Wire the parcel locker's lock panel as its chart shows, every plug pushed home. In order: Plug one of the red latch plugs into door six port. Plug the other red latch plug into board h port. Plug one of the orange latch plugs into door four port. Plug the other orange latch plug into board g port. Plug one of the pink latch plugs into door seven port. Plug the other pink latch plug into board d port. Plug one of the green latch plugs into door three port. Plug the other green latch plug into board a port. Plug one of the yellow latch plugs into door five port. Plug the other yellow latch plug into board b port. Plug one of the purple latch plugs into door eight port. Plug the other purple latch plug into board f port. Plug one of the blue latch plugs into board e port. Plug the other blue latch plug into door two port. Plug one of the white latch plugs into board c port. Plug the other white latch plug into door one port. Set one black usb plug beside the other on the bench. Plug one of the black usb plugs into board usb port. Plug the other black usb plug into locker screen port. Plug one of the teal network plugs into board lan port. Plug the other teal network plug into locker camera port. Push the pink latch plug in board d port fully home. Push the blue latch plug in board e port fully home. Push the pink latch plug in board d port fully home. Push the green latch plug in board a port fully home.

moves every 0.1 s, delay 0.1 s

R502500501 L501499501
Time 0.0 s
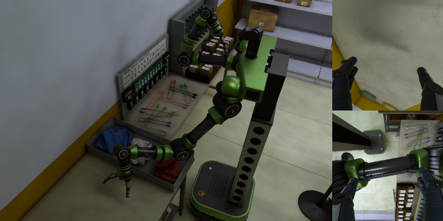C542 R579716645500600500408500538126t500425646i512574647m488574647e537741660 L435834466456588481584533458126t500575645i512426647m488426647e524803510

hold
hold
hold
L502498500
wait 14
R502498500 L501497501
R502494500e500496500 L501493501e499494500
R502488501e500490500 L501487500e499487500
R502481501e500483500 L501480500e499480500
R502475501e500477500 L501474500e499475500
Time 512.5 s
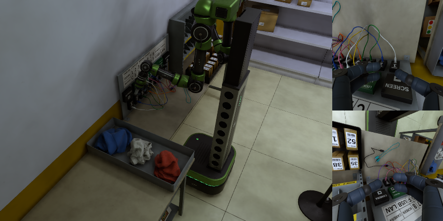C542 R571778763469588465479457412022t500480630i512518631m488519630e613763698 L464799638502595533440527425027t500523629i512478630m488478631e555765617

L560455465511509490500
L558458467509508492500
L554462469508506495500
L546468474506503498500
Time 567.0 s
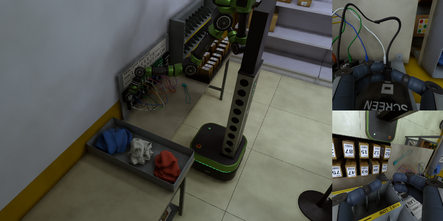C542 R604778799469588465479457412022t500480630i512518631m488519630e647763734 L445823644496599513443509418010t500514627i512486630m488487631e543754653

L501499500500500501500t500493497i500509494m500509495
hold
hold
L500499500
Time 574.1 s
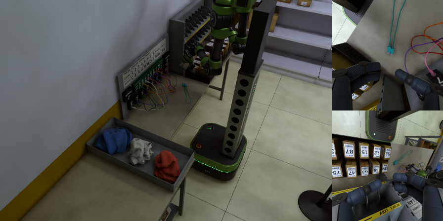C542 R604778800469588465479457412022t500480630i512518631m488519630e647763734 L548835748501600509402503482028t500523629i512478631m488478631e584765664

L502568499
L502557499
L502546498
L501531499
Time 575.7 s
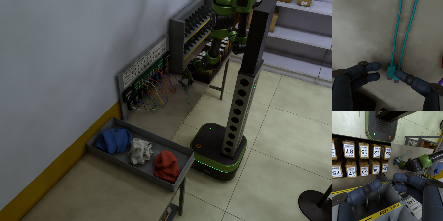C542 R604778799469588465479457412022t500480630i512518631m488519630e647763734 L548866748501600509402503482026t500521627i512478631m488478631e581762677

L502516498
L502516497500501499500t500503505
L499514496t500505507
L495513495t500507510
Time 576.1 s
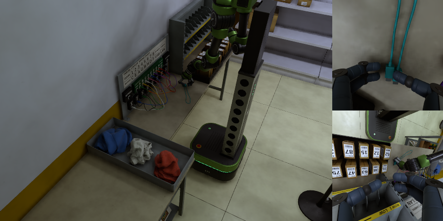C542 R605778799468588465479457412022t500480630i512518631m488519630e647763734 L547867749500600509402502482021t500516622i512478631m488478631e581761679

Lt500510511
L499513495t500506510i500504500m500504500
L502512496t500508508i500502500m500502500
Lt500504506i500504499m500505499
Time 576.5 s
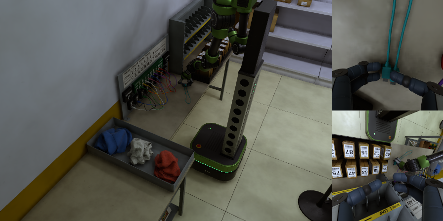C542 R605778799468588465479457412022t500480630i512518631m488519630e647763734 L546868749500600509402502482015t500512622i512480631m488480631e580762679

Lt500500504i500507497m500507497
Lt500497503i500509496m500509496
Lt500499504m500508496
Lt500500504i500506498m500506498
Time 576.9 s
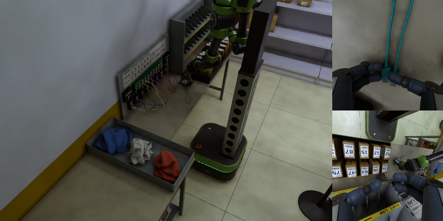C542 R605778799468588465479457412022t500480630i512518631m488519630e647763734 L547868749501600509402502483009t500509620i512483629m488483629e580761679

Lt500500501i500502499m500502499
Lt500501500i500499500m500499500
Lt500502500i500498500m500497500
Lt500504502i500496500m500496500
Lt500505504m500497500
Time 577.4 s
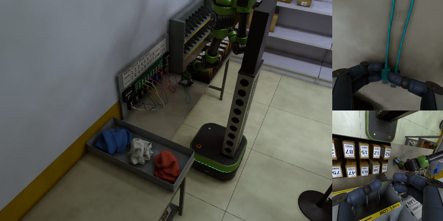C542 R604778799469588465479457412022t500480630i512518631m488519630e647763734 L547869748501600509402503483011t500508616i512481630m488480630e580761679

Lt500506505
Lt500506505i500499500
Lt500510513i500503501m500503501
Lt500508513m500504501
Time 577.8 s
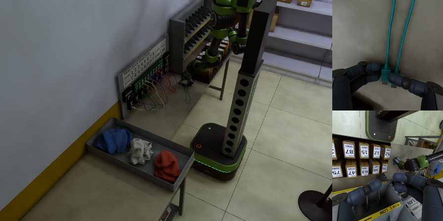C542 R605778799468588465479457412022t500480630i512518631m488519630e647763734 L547869748501600509402503483014t500509616i512479630m488479630e580761680

Li500504501
Lt500507511i500504500m500505500
Lt500506510i500505500m500500499
Li500499500
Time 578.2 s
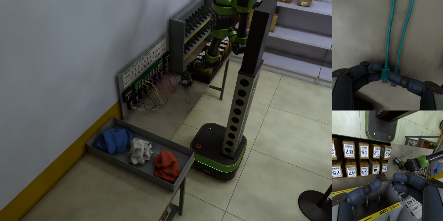C542 R605778799468588465479457412022t500480630i512518631m488519630e647763734 L547868748501600509402503483010t500508620i512482631m488481631e580761679

Lt500505510i500499500
Lm500501500
Lt500505510m500501500
Lm500501500
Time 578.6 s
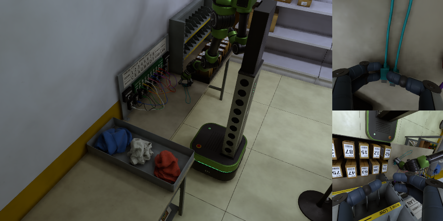C542 R604778799469588465479457412022t500480630i512518631m488519630e647763734 L546868748501600509402503483010t500506620i512479631m488479631e580761679

Lt500505509
Lt500505509
hold
Lt500505509
Lt500505510
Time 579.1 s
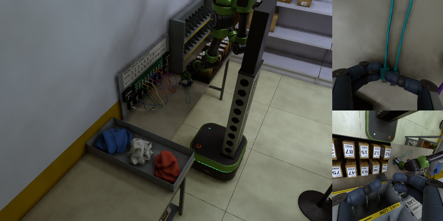C542 R605778799468588465479457412022t500480630i512518631m488519630e647763734 L546868749502600509402503483005t500501619i512480631m488479631e580761679

hold
Lt500506510
L502509496t500505510
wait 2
Lt500508509i500504498m500504498
Lt500505507i500508497m500508497
L502508496t500502505i500511495m500510495
L501506497t500502505
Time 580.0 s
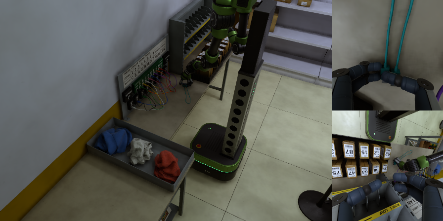C542 R605778799468588465479457412022t500480630i512518631m488519630e647763734 L547869749502600509402504483000t500498618i512482630m488482630e580761679

L500504498t500502505m500509496
L499502498t500502506i500509496m500508497
L499499498i500508497m500507498
L499496497t500502506i500508497m500506498
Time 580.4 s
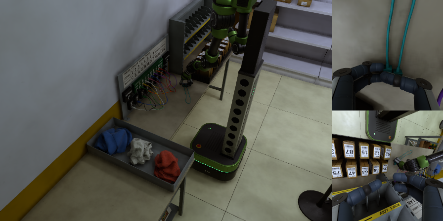C542 R605778800468588465479457412022t500480630i512518631m488519630e647763734 L547869749502600509402504482000t500496619i512487629m488488628e580761679

L500494497t500501505i500507497m500505498
L500494498t500499503i500507497m500505498
Lt500498501i500506498m500505498
Lt500499501m500504499
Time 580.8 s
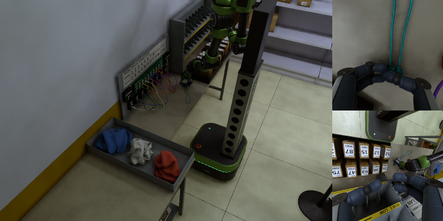C542 R604778799469588465479457412022t500480630i512518631m488519630e647763734 L547867748502600509402503482000t500497623i512491628m488490628e581762677

Lt500498499i500506498m500506498
hold
Li500506497
Li500506497m500505497
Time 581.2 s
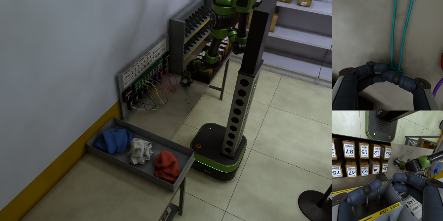C542 R604778800469588465479457412022t500480630i512518631m488519630e647763734 L547867748502600509402503482000t500497624i512492629m488492629e581762677

Lm500505497
Lt500498499i500505498m500505498
Lt500505502i500500499m500500499
Lt500515504i500492501m500492501
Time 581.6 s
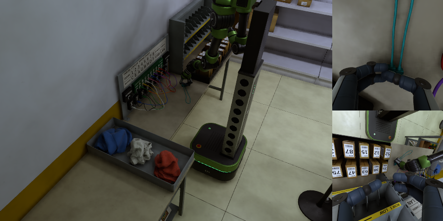C542 R604778800469588465479457412022t500480630i512518631m488519630e647763734 L547867748502600509402503482000t500498624i512492629m488492629e581762677

Lt500520505i500486502m500486502
hold
Lt500520504
Lt500517503
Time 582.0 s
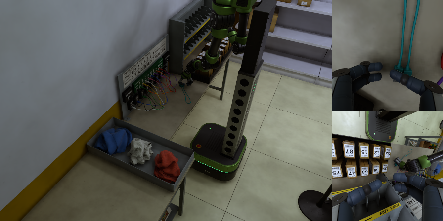C542 R604778799469588465479457412022t500480630i512518631m488519630e647763734 L547866749502600509402503482019t500515627i512480631m488480631e581762677

Lt500516503
R500499499
L500500498
L500496499t500501501
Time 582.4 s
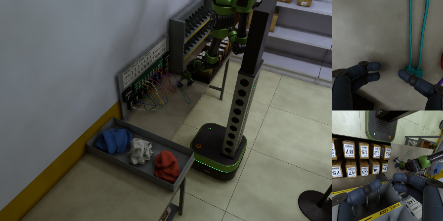C542 R604778800469588465479457412022t500480630i512518631m488519630e647763734 L547867748502600509402503482035t500530630i512479631m488479631e581762677

L501489498t500496500
L501483498t500493500
L501479499t500493499
L501481499
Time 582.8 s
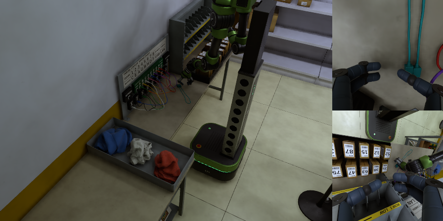C542 R604778800469588465479457412022t500480630i512518631m488519630e647763734 L547862748502600509402503482029t500524630i512479631m488479631e582763674

L500487499
hold
hold
hold
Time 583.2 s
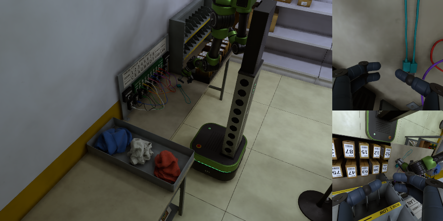C542 R604778800469588465479457412022t500480630i512518631m488519630e647763734 L547859748502600509402503482027t500523629i512479631m488479631e582763672

L501500499500499500500
L498502495500497500500
L494505490500494500500
L489508484501491500500
L487510480501489500500
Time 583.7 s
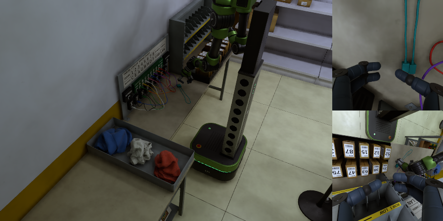C542 R604778800469588465479457412022t500480630i512518631m488519630e647763734 L545861746501600509403504477027t500523629i512479631m488479631e582763671

L487510480500489500500
L489509483500491500500
L493510489
L497513494
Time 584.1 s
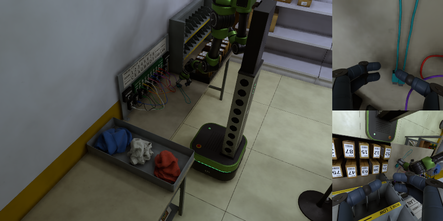C542 R604778799469588465479457412022t500480630i512518631m488519630e647763734 L541864741501600510406504467027t500523629i512479631m488479631e581763671

L499514497
L500512499
L500509499
L501507500
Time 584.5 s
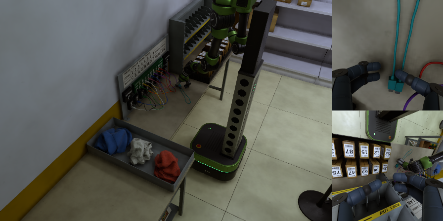C542 R604778800469588465479457412022t500480630i512518631m488519630e647763734 L541868740501600510406504466027t500523629i512479631m488479631e580763673

L503504500
L505502500
L509502501t500500501
L512502502
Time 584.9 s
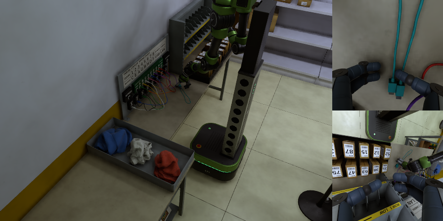C542 R604778799469588465479457412022t500480630i512518631m488519630e647763734 L541869740500600510406503466027t500523629i512479631m488479631e580763674

L516502504
L518502504
L518502505
L518502504t500500502
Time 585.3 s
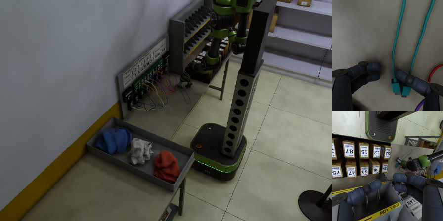C542 R604778799469588465479457412022t500480630i512518631m488519630e647763734 L545869742500600510406503466027t500523629i512479631m488479631e581763675

L515502504
L511501504
L505498502
L500493500
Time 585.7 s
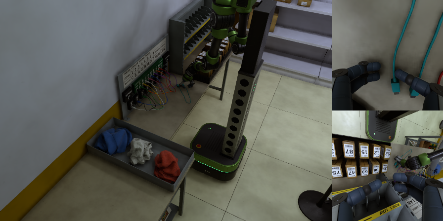C542 R604778799469588465479457412022t500480630i512518631m488519630e647763734 L549869744500600510406503466027t500523630i512479631m488479631e582762676

L497486501500502499500
L494479504500505500500
L493478509500508500500t500500499
L491480512500511500500
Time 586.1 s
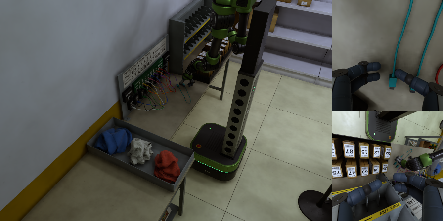C542 R604778800469588465479457412022t500480630i512518631m488519630e647763734 L548863745501600509405504471027t500523631i512479631m488479631e582763673

L491485513500512500500
L492490512500511500500
L495494508
L497497504
